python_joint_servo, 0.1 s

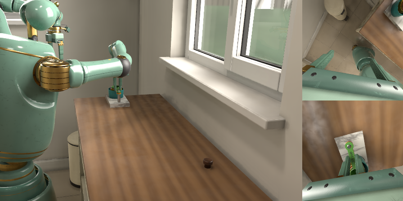R joints 103 -3 -81 61 -137 119 139, 583 45 88, 0 0 -100, -90 43 0, 15. L joints 21 135 14 129 164 -91 63, 366 303 246, 0 0 -100, 0 -100 0, 110. Torso joints 189. Base. Camera -349 -1294 541, 63 72 -30, 76 -65 3
right.servo_j([1.798, -0.044, -1.410, 1.072, -2.397, 2.078, 2.421])
right.gripper.move(0.015)
left.servo_j([0.361, 2.358, 0.249, 2.248, 2.861, -1.582, 1.108])
left.gripper.move(0.110)
torso.move(0.189)
base.move(0.000, 0.000, 0.000)

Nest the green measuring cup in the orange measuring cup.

right.servo_j([1.792, -0.040, -1.411, 1.079, -2.399, 2.074, 2.425])
right.gripper.move(0.009)
